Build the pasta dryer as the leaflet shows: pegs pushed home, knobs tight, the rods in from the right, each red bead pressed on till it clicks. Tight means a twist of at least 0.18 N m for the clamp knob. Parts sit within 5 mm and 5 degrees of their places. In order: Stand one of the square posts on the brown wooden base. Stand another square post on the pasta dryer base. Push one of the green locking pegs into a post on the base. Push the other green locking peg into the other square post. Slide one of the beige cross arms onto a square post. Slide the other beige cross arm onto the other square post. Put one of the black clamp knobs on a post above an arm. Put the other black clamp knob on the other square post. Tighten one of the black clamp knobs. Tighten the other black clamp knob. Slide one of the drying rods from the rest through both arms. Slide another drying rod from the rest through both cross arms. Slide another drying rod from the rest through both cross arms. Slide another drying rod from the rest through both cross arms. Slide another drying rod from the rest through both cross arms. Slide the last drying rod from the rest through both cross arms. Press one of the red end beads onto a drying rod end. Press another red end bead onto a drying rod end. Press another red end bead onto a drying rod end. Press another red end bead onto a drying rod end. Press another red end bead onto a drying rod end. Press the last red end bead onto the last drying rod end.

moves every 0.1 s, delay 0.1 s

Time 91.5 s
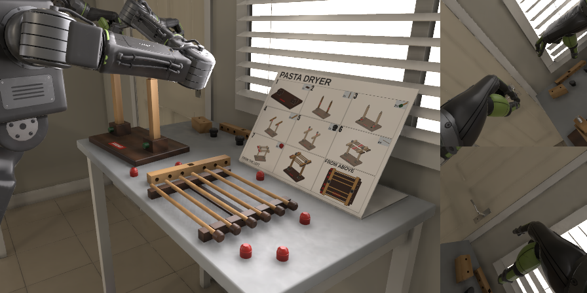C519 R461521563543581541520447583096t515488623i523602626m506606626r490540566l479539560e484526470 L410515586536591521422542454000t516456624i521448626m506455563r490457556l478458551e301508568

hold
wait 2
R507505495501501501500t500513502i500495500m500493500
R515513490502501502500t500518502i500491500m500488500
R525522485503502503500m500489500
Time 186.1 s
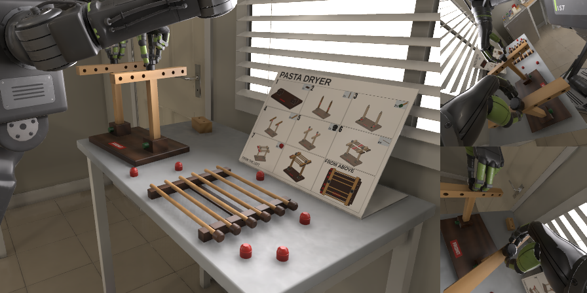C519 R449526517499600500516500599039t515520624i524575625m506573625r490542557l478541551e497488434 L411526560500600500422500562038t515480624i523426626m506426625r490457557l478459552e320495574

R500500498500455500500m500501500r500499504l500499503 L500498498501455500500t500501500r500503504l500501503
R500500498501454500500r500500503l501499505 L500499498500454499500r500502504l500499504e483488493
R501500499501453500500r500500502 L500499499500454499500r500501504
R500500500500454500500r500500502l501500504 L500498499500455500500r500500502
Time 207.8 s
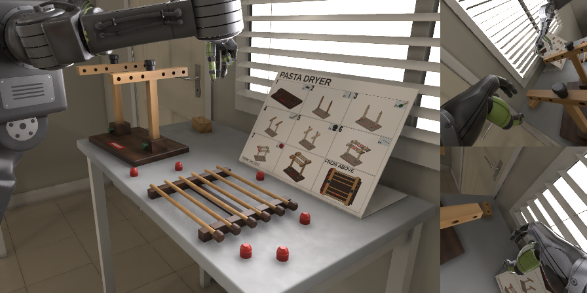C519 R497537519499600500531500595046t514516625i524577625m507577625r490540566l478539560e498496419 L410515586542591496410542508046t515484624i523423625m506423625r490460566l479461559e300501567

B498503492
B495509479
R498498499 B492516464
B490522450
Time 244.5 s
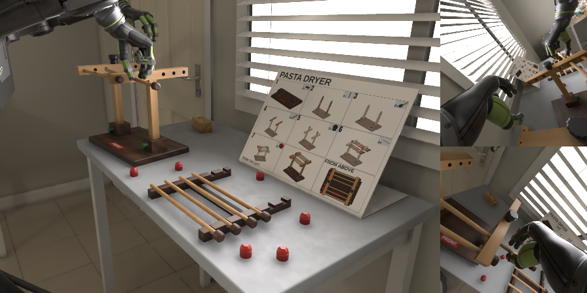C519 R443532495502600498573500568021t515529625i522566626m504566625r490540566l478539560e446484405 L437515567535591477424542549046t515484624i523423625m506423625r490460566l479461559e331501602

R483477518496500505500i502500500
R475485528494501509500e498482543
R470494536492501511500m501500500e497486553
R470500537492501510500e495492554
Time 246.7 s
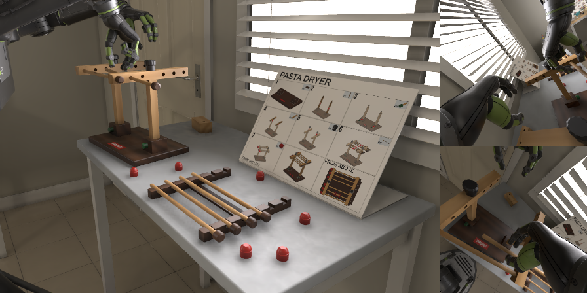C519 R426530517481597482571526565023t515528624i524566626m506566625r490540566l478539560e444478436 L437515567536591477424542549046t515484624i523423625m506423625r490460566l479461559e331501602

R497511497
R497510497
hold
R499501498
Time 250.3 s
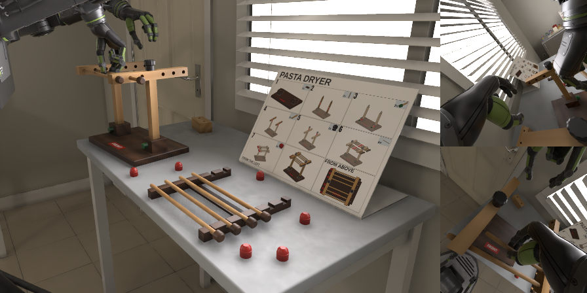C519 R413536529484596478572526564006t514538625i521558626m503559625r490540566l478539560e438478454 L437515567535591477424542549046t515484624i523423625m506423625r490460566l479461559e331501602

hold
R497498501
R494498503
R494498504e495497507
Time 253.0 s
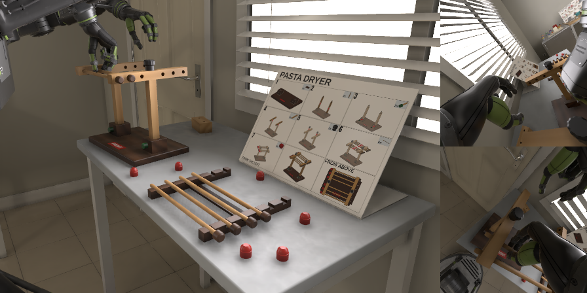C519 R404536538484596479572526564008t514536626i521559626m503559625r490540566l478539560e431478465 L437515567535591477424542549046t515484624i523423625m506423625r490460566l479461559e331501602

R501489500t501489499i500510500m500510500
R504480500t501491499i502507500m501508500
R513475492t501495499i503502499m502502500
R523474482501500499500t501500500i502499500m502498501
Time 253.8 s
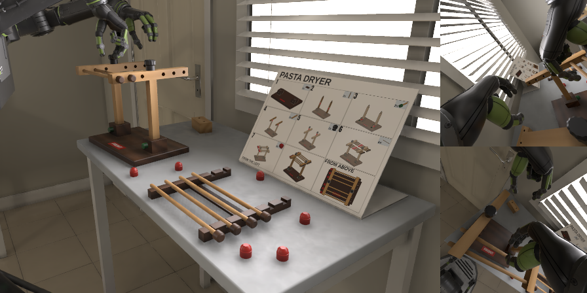C519 R420522526486597482573522564023t515528625i523566626m506566625r490540566l478539560e439472444 L438515567536591477424542549046t515484624i523423625m506423625r490460566l479461559e332501602

R536486460502501498500e512502455
R536487461502501498500e510504454
R537488460502501498500e507506455
R537490459502501498500e505508456
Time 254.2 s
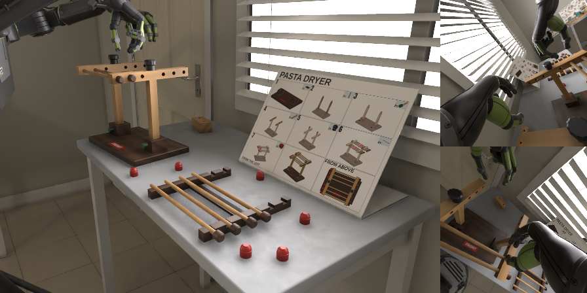C519 R436516510488598486575518564023t515528625i523566626m506566625r490540566l478539560e444474423 L437515567536591477424542549046t515484624i523423625m506423625r490460566l479461559e331501602

R537495459502501498500e503511456
R537500459502501498500
R537507459
R536513460502501498500
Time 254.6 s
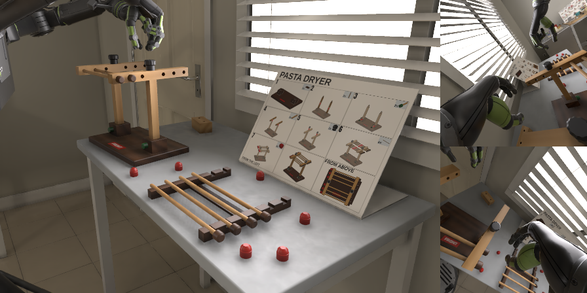C519 R453515493491599490576514563023t515528625i523566626m506566625r490540566l478539560e445480404 L437515567536591477424542549046t515484624i523423625m506423625r490460566l479461559e331501602

R534519462502501498500
R532524464502501498500
R531530465e493522468
R529534467501501499500e491520470
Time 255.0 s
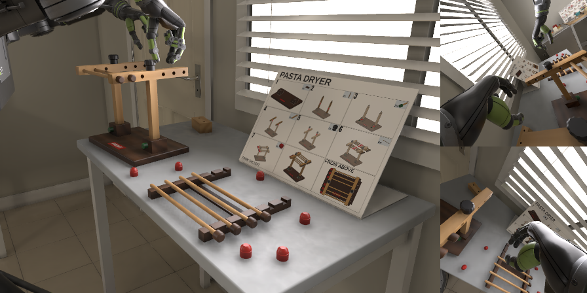C519 R468524477493600493577510562023t515528625i523566626m506566625r490540566l478539560e442491388 L437515567535591477424542549046t515484624i523423625m506423625r490460566l479461559e331501602

R527537469501501498500
R525538470502500498500
R525538471
R525539471501501499500
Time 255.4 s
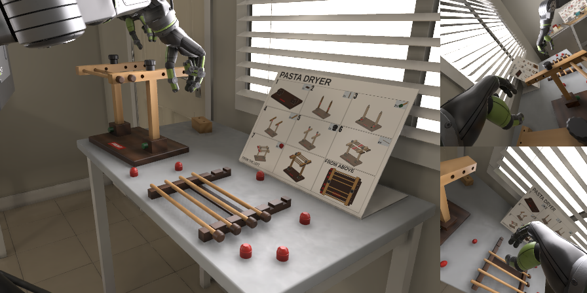C519 R480541464495600495578507562023t515528625i523566626m506566625r490540566l478539560e438500377 L437515567535591477424542549046t515484624i523423625m506423625r490460566l479461559e331501602

R525539471501501498500
R525539471502501498500
R525539471
R525538472502501498500e495511493
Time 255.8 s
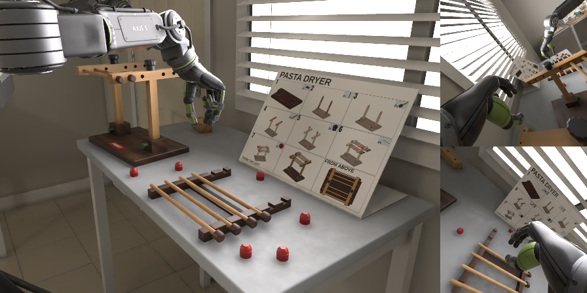C519 R492558452496600497579505562023t515528625i523566626m506566625r490540566l478539560e434508372 L438515567535591477424542549046t515484624i523423625m506423625r490460566l479461559e331501602

R525538471
R524538472501500498500
R523537473501500498500
R521533475502501499500
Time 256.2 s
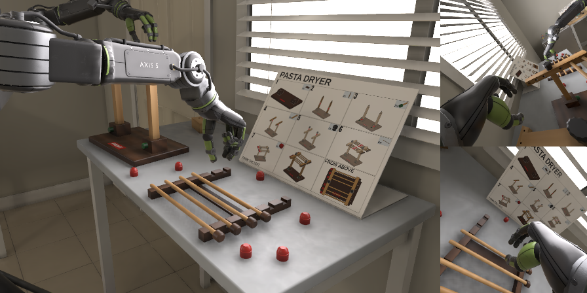C519 R503576440498600499579502561023t515528625i523566626m506566625r490540566l478539560e433513371 L438515567535591477424542549046t515484624i523423625m506423625r490460566l479461559e331501602

R517525481
R511516487
R505507493500500499500
R500501498
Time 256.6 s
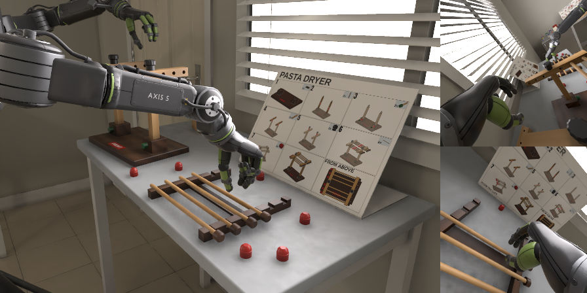C519 R510586433499600501580500560023t515528625i523566626m506566625r490540566l478539560e434516372 L438515567535591477424542549046t515484624i523423625m506423625r490460566l479461559e331501602

R498498500500500499500
hold
R499499500
hold
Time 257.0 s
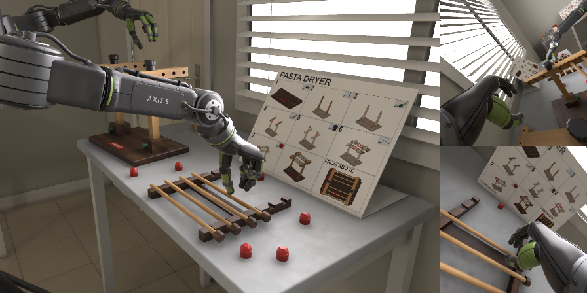C519 R510586433500600501580500561023t515528625i523566626m506566625r490540566l478539560e434516372 L437515567536591477424542549046t515484624i523423625m506423625r490460566l479461559e331501602

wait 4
R499498501
R499498502
hold
hold
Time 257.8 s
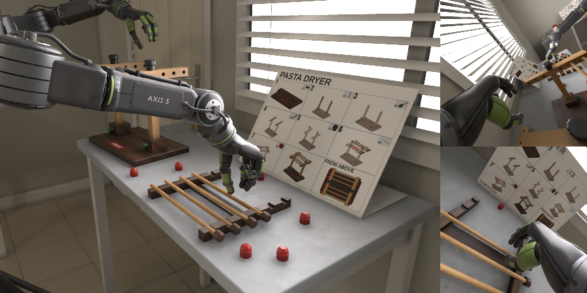C519 R510586433500600501580500561023t515528625i523566626m506566625r490540566l478539560e434516372 L438515567535591477424542549046t515484624i523423625m506423625r490460566l479461559e331501602

hold
R498507500
R498515501
R499518501
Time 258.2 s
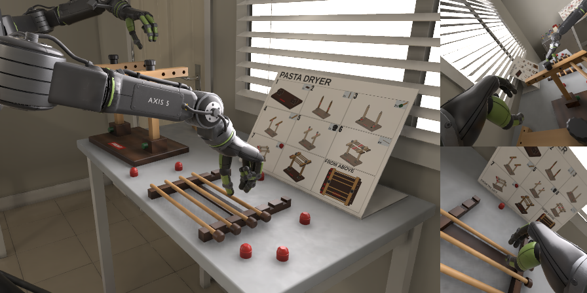C519 R510589433500600501580500561023t515528625i523566626m506566625r490540566l478539560e434518373 L437515567535591477424542549046t515484624i523423625m506423625r490460566l479461559e331501602

R499515501
R499508500
hold
hold
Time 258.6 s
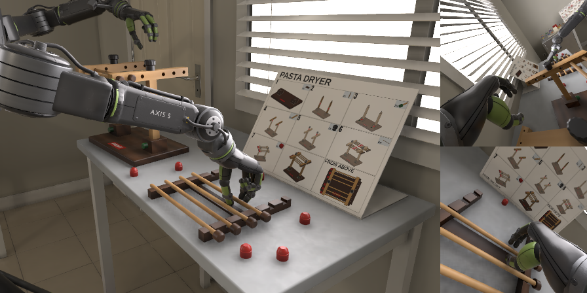C519 R510594434500600501580500561023t515528625i523566626m506566625r490540566l478539560e435519374 L438515567535591477424542549046t515484624i523423625m506423625r490460566l479461559e331501602

Rt500505500i498498500m499497500
Rt500504500i499498500
Rt500504500i499498500m499497500
Rt500505500i500498500m499497500
Rt500505500i500497500m499496499
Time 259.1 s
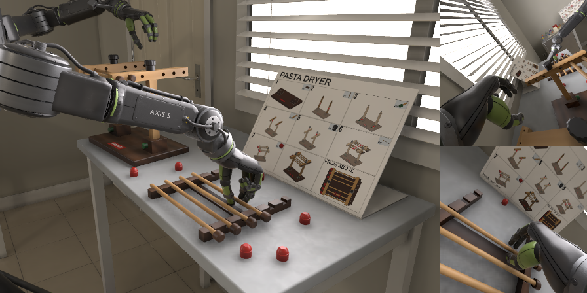C519 R510594434500600501580500561014t515533625i522563626m505562625r490540566l478539560e435519374 L438515567535591477424542549046t515484624i523423625m506423625r490460566l479461559e331501602

Rt501505500i500497500m499496499
Rt501505500i500496500m500496499
Rt501505499i500496499m500496499
Rt501508498i499495499
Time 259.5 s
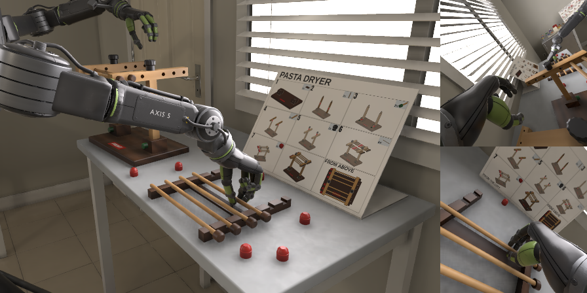C519 R510594434500600501580500561007t516537625i522559626m504559625r490540566l478539560e435519374 L438515567535591477424542549046t515484624i523423625m506423625r490460566l479461559e331501602

Rt500508498i499495498m500496499
Rt500509497i499495498
Rt499509497
Ri500495498
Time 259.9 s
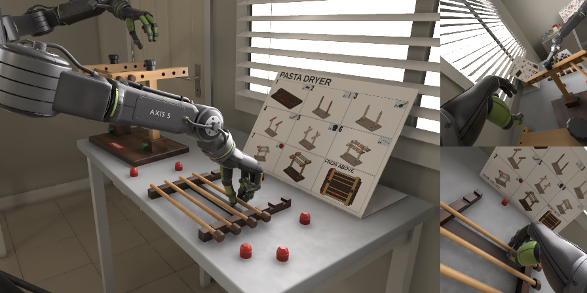C519 R510594434500600501580500561005t515538625i521558625m504558625r490540566l478539560e435519374 L438515567535591477424542549046t515484624i523423625m506423625r490460566l479461559e331501602

R499496500
R499492500
R499491499e501494500
R499492499
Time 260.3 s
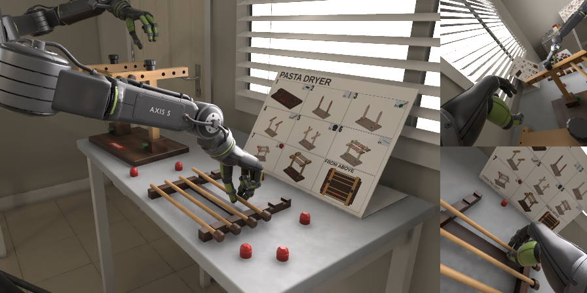C519 R510591434500600501580500561005t515538625i522558625m504558625r490540566l478539560e435518373 L438515567535591477424542549046t515484624i523423625m506423625r490460566l479461559e331501602

hold
hold
hold
hold
R499489501
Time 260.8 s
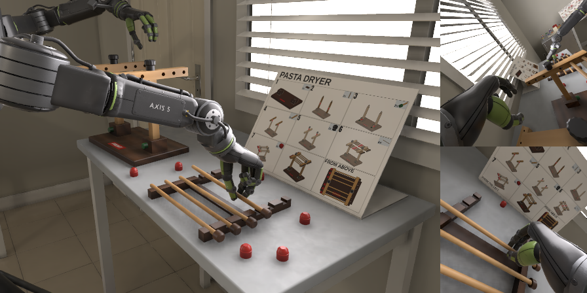C519 R510591433500600501580500561005t515538625i522558625m504558625r490540566l478539560e435517373 L438515567535591477424542549046t515484624i523423625m506423625r490460566l479461559e331501602

R498478502
R492467508
R486461516500499500500
R481457522499498499500
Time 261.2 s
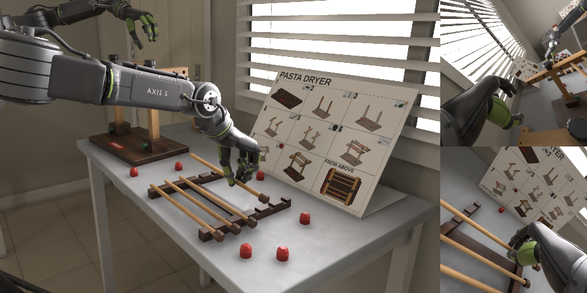C519 R507578437500600501579499561005t515538625i522558625m504558625r490540566l478539560e433513371 L438515567535591477424542549046t515484624i523423625m506423625r490460566l479461559e331501602

R477459525499498499500
R475459527499498500500
R475460527499498500500e504485504 Le501501500
R476460527499498500500e504484505
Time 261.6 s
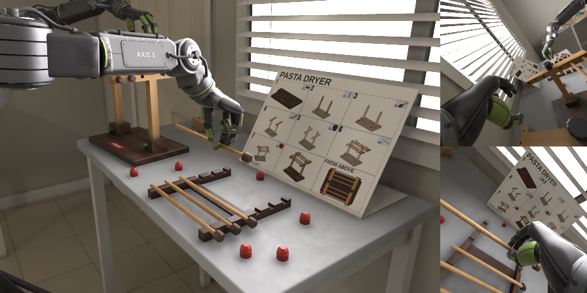C519 R497561448501600499577500564005t515538625i522558625m504558625r490540566l478539560e433508371 L437515567535591477424542549046t515484624i523423625m506423625r490460566l479461559e331501602

R475460527499498500500e506486508
R475459528499497500500e507486510
R475460527e508485512
R475463527499498500500e509486514
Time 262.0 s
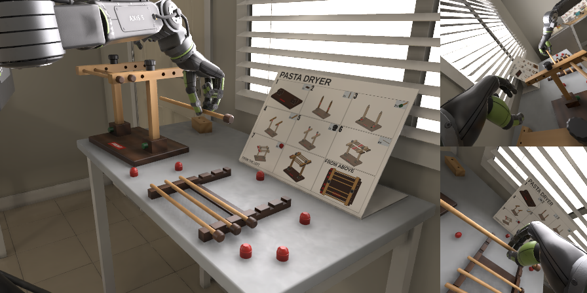C519 R487544460502600498575500566005t515538625i522558625m504558625r490540566l478539560e436501375 L437515567535591477424542549046t515484624i523423625m506423625r490460566l479461559e331501602

R476469526e509484516
R480481521500499500500e507489513
R485491515
R492497508
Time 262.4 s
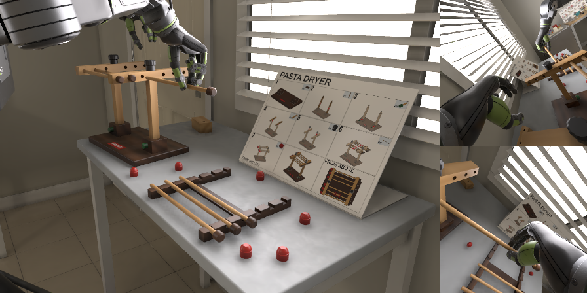C519 R478535469502600497574500567005t515538625i522558625m504558625r490540566l478539560e439497380 L437515567535591477424542549046t515484624i523423625m506423625r490460566l479461559e331501602

hold
hold
hold
hold
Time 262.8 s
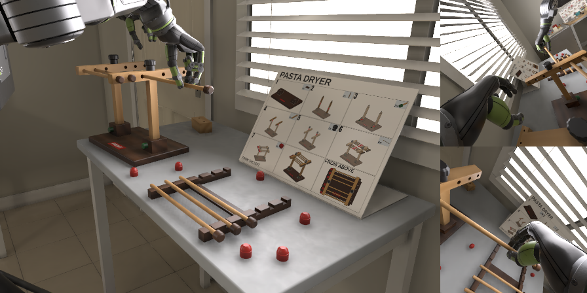C519 R478535470502600497574500567005t515538625i522558625m504558625r490540566l478539560e440496381 L437515567535591477424542549046t515484624i523423625m506423625r490460566l479461559e331501602

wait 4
R500499498
hold
R499499499
hold
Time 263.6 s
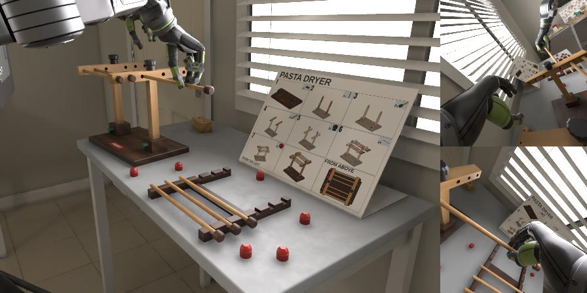C519 R478535470502600497574500567005t515538625i522558625m504558625r490540566l478539560e439496380 L437515567535591477424542549046t515484624i523423625m506423625r490460566l479461559e331501602

R498499500
R496500503
R494501506
R494501507
R495500506
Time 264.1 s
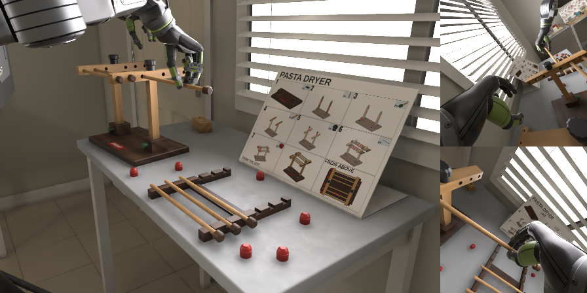C519 R476536472502600497574501567005t515538625i522558625m504558625r490540566l478539560e440496382 L437515567535591477424542549046t515484624i523423625m506423625r490460566l479461559e331501602

R495499505
R494499504
R496499502
hold
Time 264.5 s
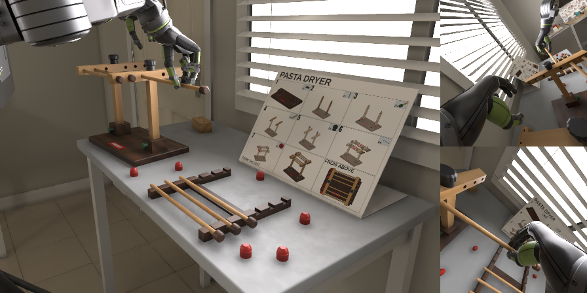C519 R474536474502600497574501567005t515538625i522558625m504558625r490540566l478539560e441496383 L437515567535591477424542549046t515484624i523423625m506423625r490460566l479461559e331501602

hold
R499499499
R498499500
R494498505
R490498510500500499500
R486498515
